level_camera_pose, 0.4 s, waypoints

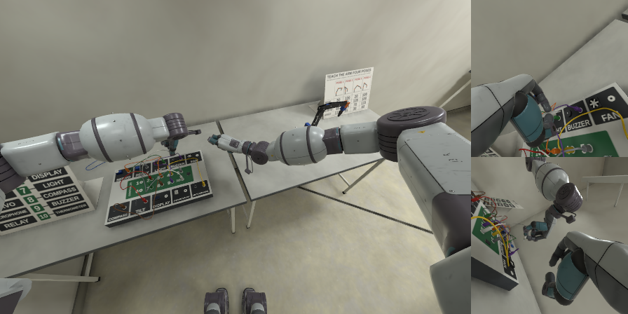R -103 587 564, -59 57 57, -71 -70 -2, 6, tips 24 39 133, 26 77 135, 9 54 93. L -333 593 520, -28 95 -17, 57 2 -82, 0, tips 25 -42 133, 27 -68 136, 9 -56 78. Base. Head 0 51. Camera 740, 0 78 63, 100 0 0
R474647391441557557429430498006t500500500i500500500m500500500 L417648380472595483557502418000t500500500i500500500m500500500 B500500500 E500500

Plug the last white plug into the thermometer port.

R475647389441557557429430498006 L425648373456589488533504406000t501494498i501504498 E500499
